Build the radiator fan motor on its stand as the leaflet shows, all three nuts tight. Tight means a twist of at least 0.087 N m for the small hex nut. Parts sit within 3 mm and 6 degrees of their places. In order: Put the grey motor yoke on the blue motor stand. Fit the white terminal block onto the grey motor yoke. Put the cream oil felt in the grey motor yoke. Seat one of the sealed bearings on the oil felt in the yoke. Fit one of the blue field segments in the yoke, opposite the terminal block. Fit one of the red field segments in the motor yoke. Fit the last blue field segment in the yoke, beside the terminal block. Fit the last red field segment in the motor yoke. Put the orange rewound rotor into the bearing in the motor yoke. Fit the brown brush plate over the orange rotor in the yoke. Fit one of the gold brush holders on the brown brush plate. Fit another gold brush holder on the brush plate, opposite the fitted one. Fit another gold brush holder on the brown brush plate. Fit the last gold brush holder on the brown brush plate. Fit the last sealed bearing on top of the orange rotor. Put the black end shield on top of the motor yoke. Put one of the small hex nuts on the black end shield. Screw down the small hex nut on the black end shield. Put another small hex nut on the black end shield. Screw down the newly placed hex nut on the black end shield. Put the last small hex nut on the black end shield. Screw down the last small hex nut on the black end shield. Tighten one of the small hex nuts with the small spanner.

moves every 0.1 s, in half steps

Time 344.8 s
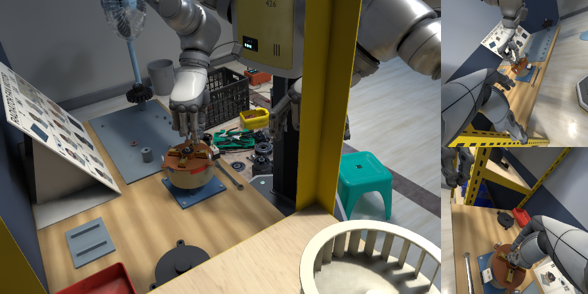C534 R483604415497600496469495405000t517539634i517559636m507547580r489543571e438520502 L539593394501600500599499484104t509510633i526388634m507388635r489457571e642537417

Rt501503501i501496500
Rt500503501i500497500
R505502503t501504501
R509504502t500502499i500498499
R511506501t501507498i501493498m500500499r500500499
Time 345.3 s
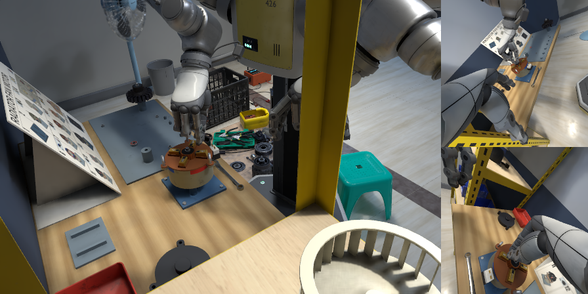C534 R484605415497600496469496405000t517542635i518555636m507547580r489543571e438520501 L539592394501600500599499484104t509510633i526388634m507388635r489457571e642537417

R510508500i501495498m500500497r500500497
R508510500i500497499m500500498r500500498
R506512500t502513496i502490496m500500497r500500497
R503512503t501513496m500500497r500500497
R501512504t501512496i502489496m500500497
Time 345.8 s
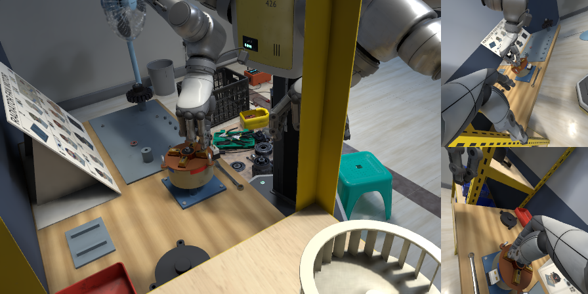C534 R486608414497600496469496405000t517544635i518555635m507547576r489543568e440522499 L539593394501600500599499485104t509510633i526388634m507388635r489457571e642537417

Rt501512496m500500497r500500497
Rt501511496m500500497r500501497
Rt501511496m500500497r500501497
Rt501511496m500500497r500501497
Rt501511496m500500497r500501497
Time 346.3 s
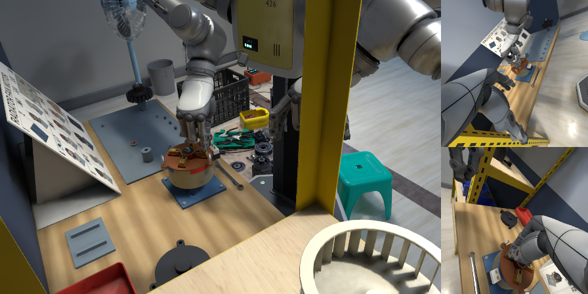C534 R486609414497600496469495405000t517544634i518555636m507547571r489545563e440522498 L539592394501600500599499484104t509510633i526388634m507388635r489457571e642537417

R501500504t501511496m500500497
R501502504t501511496m500501498r500501498
R499502504t501511496m500501498r500502499
R499502502t501511496m500501499
R499502502t501511496r500501500
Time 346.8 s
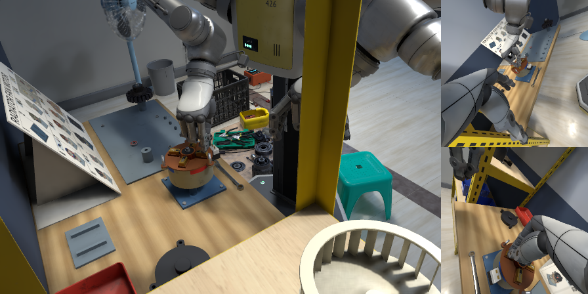C534 R486610414497600496469495405000t517544634i518555636m507548568r489547560e439523498 L539592394501600500599499485104t509510633i526388634m507388635r489457571e642537417

R499502504t501511496
R499502504t501511496
R500502502t501511497
R500502502t501511497
R501502504t501511496
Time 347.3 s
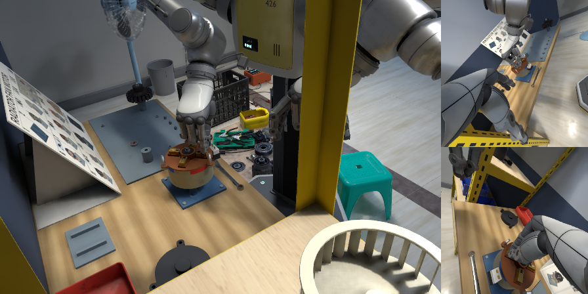C534 R486611415497600496469495405000t517544635i518556636m507548568r489547560e439523498 L539592394501600500599499484104t509510633i526388634m507388635r489457571e642537417

Rt501511496
Rt501511496
Rt501511496
Rt501511496
R501498504t501511496
R501486504t501511497
R499472504t501511497
R496464507t501511496
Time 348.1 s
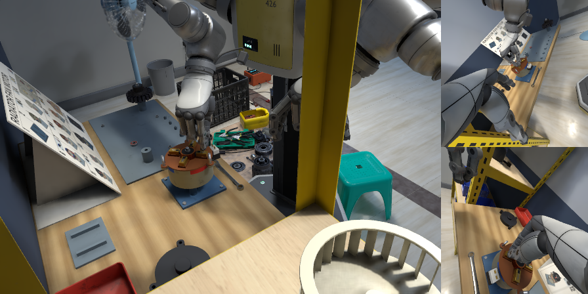C534 R485607415497600496469495405000t517544635i518556636m507548568r489547560e439522499 L539593394501600500599499484104t509510633i526388634m507388635r489457571e642537417

R492466510501502498500t501511496
R485470516501506498500t501510496i502490496
R478474520501506498500t501511496i502489496
R485484516502504500500t501511496
Rt501511496
